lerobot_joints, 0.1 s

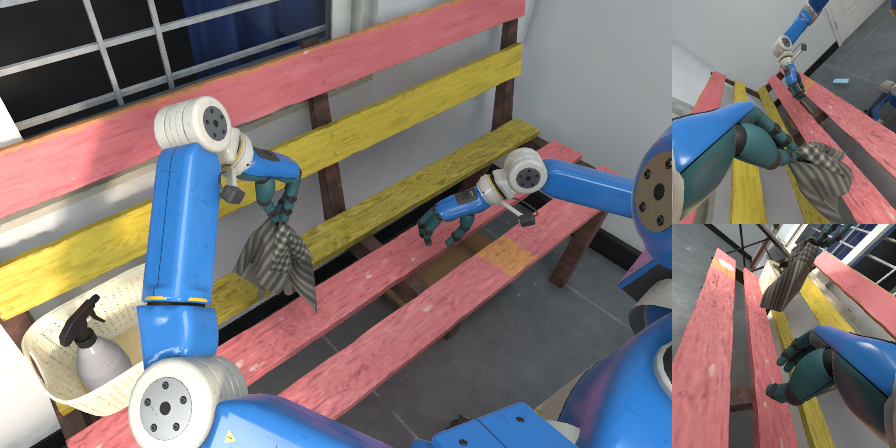R joints 14 69 -17 120 85 -53 -19, 493 -222 132, 11 14 -98, 58 79 18, 32, tips 15 23 125, 21 70 125, 4 70 125. L joints 72 44 -31 79 101 -96 -41, 591 105 332, 0 0 -100, 1 100 0, 0, tips 14 -39 125, 22 -50 126, 4 -49 124. Torso joints 299. Base. Camera 113 395 866, 53 -46 -71, -64 -77 2
{"right_j1.pos": 14.2, "right_j2.pos": 68.6, "right_j3.pos": -16.5, "right_j4.pos": 119.8, "right_j5.pos": 85.3, "right_j6.pos": -52.7, "right_j7.pos": -19.4, "right_grip.pos": 33, "right_thumb_x.pos": 14.8, "right_thumb_y.pos": 23.5, "right_thumb_z.pos": 124.6, "right_index_x.pos": 21.0, "right_index_y.pos": 70.2, "right_index_z.pos": 125.0, "right_middle_x.pos": 4.2, "right_middle_y.pos": 70.2, "right_middle_z.pos": 125.2, "left_j1.pos": 71.5, "left_j2.pos": 44.0, "left_j3.pos": -31.5, "left_j4.pos": 78.8, "left_j5.pos": 101.0, "left_j6.pos": -95.6, "left_j7.pos": -41.3, "left_grip.pos": 0, "left_thumb_x.pos": 13.9, "left_thumb_y.pos": -38.6, "left_thumb_z.pos": 125.0, "left_index_x.pos": 22.3, "left_index_y.pos": -50.3, "left_index_z.pos": 125.7, "left_middle_x.pos": 3.8, "left_middle_y.pos": -48.9, "left_middle_z.pos": 124.1, "t1.pos": 298.7, "forward.pos": 0.0, "left.pos": 0.0, "turn_left.pos": 0.0}

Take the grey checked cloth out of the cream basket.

{"right_j1.pos": 14.9, "right_j2.pos": 67.6, "right_j3.pos": -16.3, "right_j4.pos": 118.0, "right_j5.pos": 87.7, "right_j6.pos": -53.2, "right_j7.pos": -18.4, "right_grip.pos": 45, "right_thumb_x.pos": 14.8, "right_thumb_y.pos": 14.5, "right_thumb_z.pos": 124.6, "right_index_x.pos": 21.0, "right_index_y.pos": 79.2, "right_index_z.pos": 125.0, "right_middle_x.pos": 4.2, "right_middle_y.pos": 79.2, "right_middle_z.pos": 125.2, "left_j1.pos": 71.7, "left_j2.pos": 44.6, "left_j3.pos": -31.5, "left_j4.pos": 80.5, "left_j5.pos": 100.0, "left_j6.pos": -94.3, "left_j7.pos": -37.0, "left_grip.pos": 0, "left_thumb_x.pos": 16.0, "left_thumb_y.pos": -51.2, "left_thumb_z.pos": 120.9, "left_index_x.pos": 20.7, "left_index_y.pos": -42.1, "left_index_z.pos": 122.5, "left_middle_x.pos": 4.0, "left_middle_y.pos": -47.9, "left_middle_z.pos": 123.7, "t1.pos": 298.8, "forward.pos": 0.0, "left.pos": 0.0, "turn_left.pos": 0.0}
